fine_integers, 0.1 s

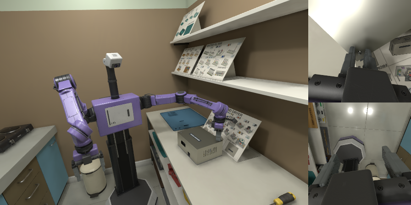R 500 -250 214, 0 0 -100, -1 -100 0, 94. L 563 529 137, 0 0 -100, -55 84 0, 21. Base. Camera 1103 -207 682, -85 43 -30, 47 88 -8
50000,-25012,21392,31415,-92,-15,9400,56307,52913,13717,-8995,30051,3,2097,0,0,0

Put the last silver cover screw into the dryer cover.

50004,-25045,21372,31419,-93,-19,9400,56232,52880,13795,-10556,29541,6,2227,-4,0,-2
